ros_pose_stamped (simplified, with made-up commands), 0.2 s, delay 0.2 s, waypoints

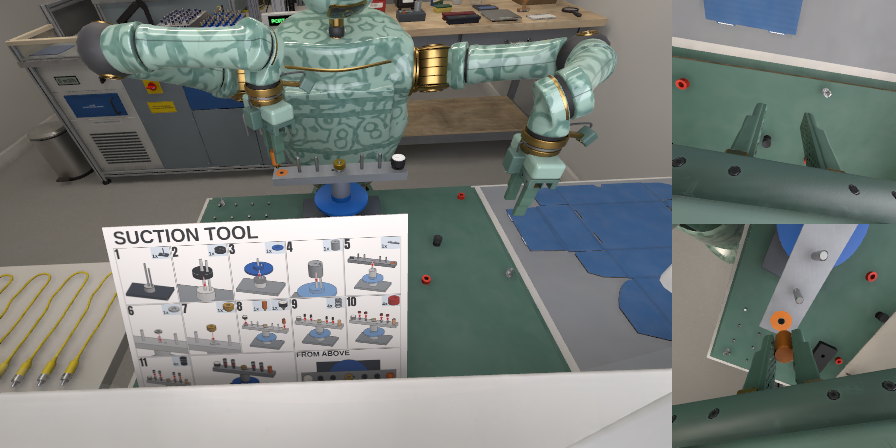R 382 -141 205, 1 -2 -100, 77 64 0, 18. L 500 339 146, 1 0 -100, 100 -7 1, 39. Base. Camera 986 -5 577, -72 -2 -70, 2 100 -5
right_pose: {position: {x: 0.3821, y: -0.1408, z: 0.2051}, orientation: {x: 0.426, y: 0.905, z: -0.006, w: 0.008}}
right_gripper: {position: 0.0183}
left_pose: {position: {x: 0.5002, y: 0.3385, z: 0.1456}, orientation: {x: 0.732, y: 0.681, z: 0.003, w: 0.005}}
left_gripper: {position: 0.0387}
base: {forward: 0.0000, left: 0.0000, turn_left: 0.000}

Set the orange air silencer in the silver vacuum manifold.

right_pose: {position: {x: 0.3754, y: -0.1380, z: 0.1999}, orientation: {x: 0.425, y: 0.905, z: -0.005, w: 0.002}}
right_gripper: {position: 0.0000}
left_pose: {position: {x: 0.5010, y: 0.3375, z: 0.1452}, orientation: {x: 0.736, y: 0.677, z: 0.004, w: 0.004}}
base: {forward: 0.0000, left: -0.0002, turn_left: 0.000}
